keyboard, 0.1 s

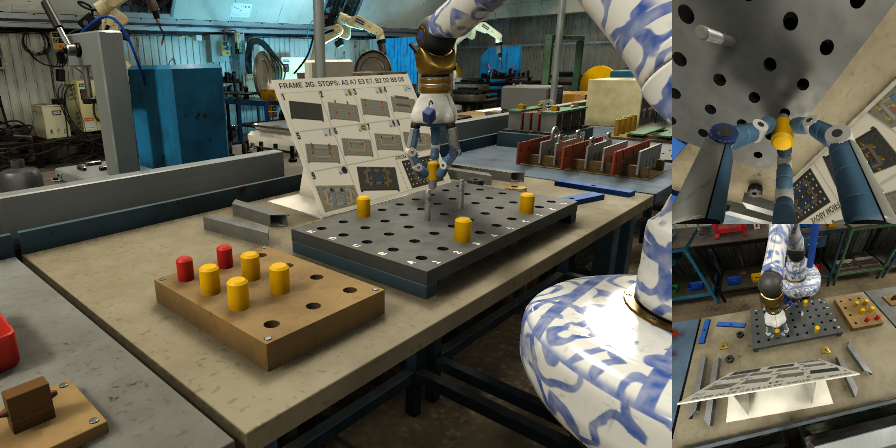R 187 208 1031, 0 100 0, -70 1 72, 17, tips 0 -18 146, 14 8 146, -13 8 146. Base. Camera 298, -1 29 96, 100 2 0

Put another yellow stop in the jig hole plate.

> f2 w1 x15
